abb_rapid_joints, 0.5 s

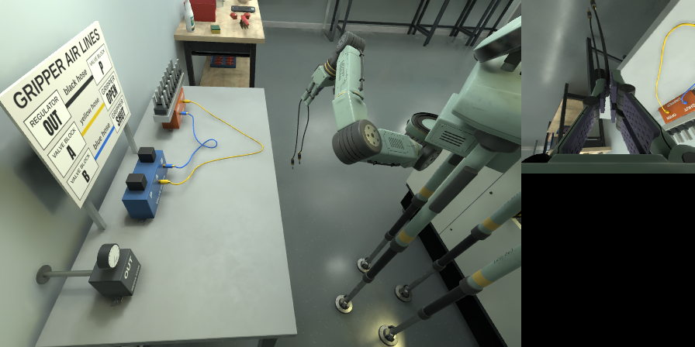R joints -71 109 57 122 -103 -94 -39, 654 27 1033, 42 2 -91, 29 95 15, 4. Torso joints 584. Base. Camera 246 875 1536, 41 -57 -71, -78 -63 6
MoveAbsJ [-71.4,109.3,56.6,121.7,-102.7,-93.7,-38.6], vmax, fine, tool0;
g_MoveTo 4.2;
Set_torso [583.6];
Set_base [0.0,0.0,0.0];

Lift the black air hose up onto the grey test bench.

MoveAbsJ [-71.1,109.9,55.6,120.6,-103.5,-94.5,-38.2], vmax, fine, tool0;
g_MoveTo 0.0;
Set_base [0.2,0.0,0.0];
